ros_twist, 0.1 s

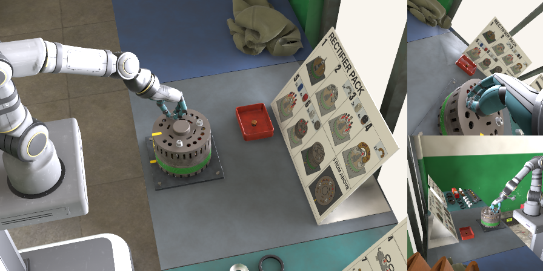R 430 47 131, -1 1 -100, 98 -18 -1, 5, tips 13 32 103, 20 49 105, 5 49 104. Base. Camera 315 -1001 1279, 12 64 -76, 98 -21 -2

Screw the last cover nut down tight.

twist: {linear: {x: 0.000, y: 0.000, z: 0.000}, angular: {x: -0.02, y: 0.04, z: -1.13}}
gripper: {position: 0.000}
thumb: {thumb_x: 0.005, thumb_y: 0.017, thumb_z: -0.011}
index: {index_x: 0.000, index_y: -0.009, index_z: -0.010}
middle: {middle_x: 0.000, middle_y: 0.000, middle_z: 0.000}
cmd_vel: {linear: {x: 0.000, y: 0.000}, angular: {z: 0.00}}
